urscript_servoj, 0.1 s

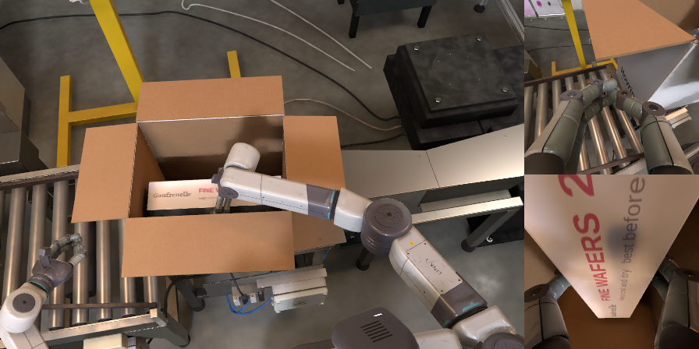R joints 86 -14 -89 50 85 -64 -111, 638 232 264, 7 37 -93, -99 12 -3, 86, tips 0 -54 145, 12 49 147, -12 49 147. L joints -11 49 37 84 -78 61 -152, 535 610 350, 81 -34 -47, -39 -92 0, 0, tips 0 2 143, 12 -1 145, -12 -1 145. Torso joints 246. Camera 37 156 1523, 46 -5 -89, -16 -99 -3
servoj([1.4924, -0.2367, -1.5487, 0.8717, 1.4829, -1.1203, -1.9443]) # right
rq_move(81) # right
set_thumb([0.000, -0.054, 0.145]) # right
set_index([0.012, 0.049, 0.147]) # right
set_middle([-0.012, 0.049, 0.147]) # right
servoj([-0.1893, 0.8611, 0.6528, 1.4706, -1.3601, 1.0601, -2.6595]) # left
rq_move(255) # left
set_thumb([0.000, 0.002, 0.143]) # left
set_index([0.012, -0.001, 0.145]) # left
set_middle([-0.012, -0.001, 0.145]) # left
set_torso([0.246])

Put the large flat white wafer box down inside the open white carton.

servoj([1.4883, -0.2368, -1.5518, 0.8723, 1.4815, -1.1175, -1.9426]) # right
rq_move(79) # right
set_thumb([0.000, -0.055, 0.145]) # right
set_index([0.012, 0.051, 0.147]) # right
set_middle([-0.012, 0.051, 0.147]) # right
servoj([-0.1885, 0.8619, 0.6521, 1.4696, -1.3601, 1.0601, -2.6595]) # left
set_thumb([0.000, -0.015, 0.132]) # left
set_index([0.012, 0.014, 0.137]) # left
set_middle([-0.012, 0.014, 0.137]) # left
